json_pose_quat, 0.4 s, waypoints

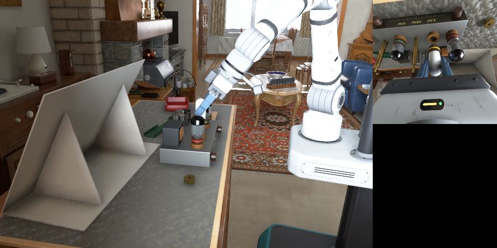R 429 463 1073, 58 8 -81, -15 99 0, 29. Camera 201 1258 1333, 30 -89 -34, -95 -32 0
{"arm": {"position": [0.429, 0.463, 1.073], "rotation": [0.305, -0.069, 0.950, 0.022], "gripper": 0.029}}

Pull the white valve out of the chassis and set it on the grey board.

{"arm": {"position": [0.390, 0.406, 1.088], "rotation": [0.304, -0.065, 0.950, 0.020], "gripper": 0.019}}
